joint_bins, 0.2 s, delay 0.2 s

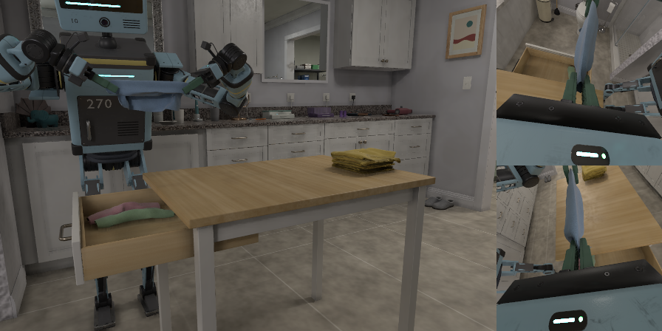R joints 104 39 -65 97 -63 60 -39, 525 -37 1068, -1 85 -53, 100 1 -2, 5. L joints 84 43 -32 92 -67 88 -46, 531 187 1065, -2 -84 -54, -100 1 3, 11. Torso joints 406. Base. Camera 1630 -150 1017, -87 45 -18, 46 89 -1

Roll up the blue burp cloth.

126 122 125 122 131 131 133 0 128 128 125 120 132 135 131 13 128 128 128 128
